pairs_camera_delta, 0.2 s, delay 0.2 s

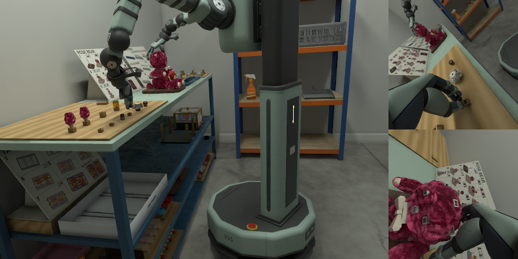R -219 -420 1685, -2 89 46, -90 18 -40, 81, tips 13 -11 103, 18 80 106, 3 90 105, -11 90 102. L -247 -91 1071, 7 96 28, 2 28 -96, 7, tips 12 -29 105, 20 -49 106, 5 -47 105, -8 -35 48. Base. Camera 1026, -7 -96 -28

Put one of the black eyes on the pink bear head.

R: position x=+2 y=+2 z=+0 rotation rx=+0.0 ry=-0.3 rz=-0.4 thumb thumb_x=+0 thumb_y=+0 thumb_z=+0 index index_x=+2 index_y=-5 index_z=+1 middle middle_x=+0 middle_y=+0 middle_z=+0 ring ring_x=+0 ring_y=+0 ring_z=+0 | L: position x=-13 y=-49 z=+33 rotation rx=+1.5 ry=-0.7 rz=+4.4 grip=-7 thumb thumb_x=+2 thumb_y=-12 thumb_z=-4 index index_x=-2 index_y=+8 index_z=-3 middle middle_x=+0 middle_y=+3 middle_z=-1 ring ring_x=+0 ring_y=+0 ring_z=+0 | base forward=+0 left=+0 turn_left=+0.0
